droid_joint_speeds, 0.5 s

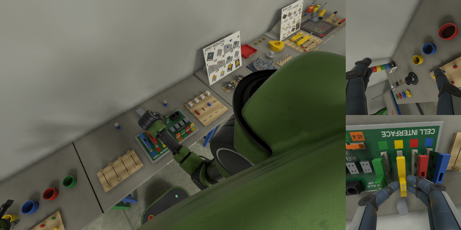R joints -9 -4 107 -36 -97 -86, 472 -214 114, 16 9 -98, -4 100 8, 13, tips 0 -16 145, 12 15 146, -12 14 147. L joints 36 1 120 0 -109 0, 473 511 248, 63 47 -62, -50 -37 -78, 126, tips 0 75 145, 12 -74 147, -12 -74 147. Torso joints 775. Base. Head -37 57. Camera 88 -41 927, 43 -33 -84, -60 -80 0

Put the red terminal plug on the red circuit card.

[0.27, 0.00, 0.22, 0.03, -0.02, -0.34, 0.81, 0.000, -0.004, 0.002, 0.000, 0.003, 0.000, 0.000, 0.004, -0.002, 0.00, 0.00, 0.00, 0.00, 0.00, 0.00, 0.00, 0.000, 0.000, 0.000, 0.000, 0.000, 0.000, 0.000, 0.000, 0.000, 0.000, 0.000, 0.000, 0.000, 0.00, 0.00]
